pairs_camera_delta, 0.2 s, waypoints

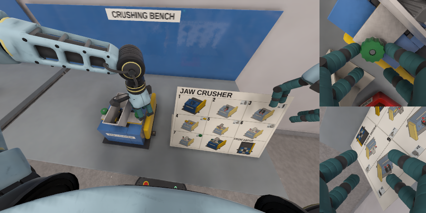R 355 5 292, 1 61 79, -42 -72 55, 36, tips 19 -26 131, 19 26 131, -19 26 131, -19 -26 131. L -74 24 444, -1 61 79, -53 -68 51, 28, tips 19 22 132, 19 -22 132, -19 -20 131, -19 23 131. Camera 550, 0 -61 -80

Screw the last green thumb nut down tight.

R: position x=+0 y=+0 z=+0 rotation rx=+0.0 ry=+0.0 rz=+0.0 grip=+1 thumb thumb_x=+0 thumb_y=+0 thumb_z=+1 index index_x=+0 index_y=+0 index_z=+0 middle middle_x=+0 middle_y=+0 middle_z=+0 ring ring_x=+0 ring_y=+1 ring_z=+0 | L: position x=+1 y=+3 z=-2 rotation rx=+0.0 ry=+5.1 rz=+5.9 grip=-1 thumb thumb_x=+0 thumb_y=+0 thumb_z=+0 index index_x=+0 index_y=+2 index_z=-1 middle middle_x=+0 middle_y=+2 middle_z=+0 ring ring_x=+0 ring_y=-4 ring_z=+0
